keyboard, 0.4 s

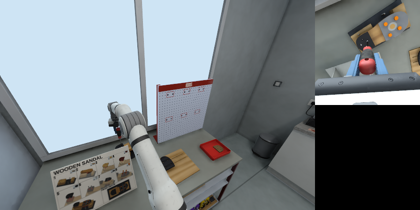R -312 563 676, -1 100 1, 98 1 20, 31. Base. Camera 843, 0 43 90, 100 0 0

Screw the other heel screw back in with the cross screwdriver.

> a1 e51 x9
